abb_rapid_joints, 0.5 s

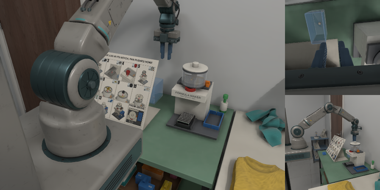R joints 0 49 2 70 -2 61 4, 696 16 243, 0 -1 -100, -2 -100 1, 22. Torso joints 614. Base. Camera -263 -343 582, 79 40 -47, 45 -89 0
MoveAbsJ [-0.4,49.2,2.0,70.2,-2.1,60.7,3.9], vmax, fine, tool0;
g_MoveTo 22.3;
Set_torso [614.5];
Set_base [0.0,0.0,0.0];

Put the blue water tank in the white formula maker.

MoveAbsJ [-3.2,57.2,1.7,71.4,-2.2,51.3,6.6], vmax, fine, tool0;
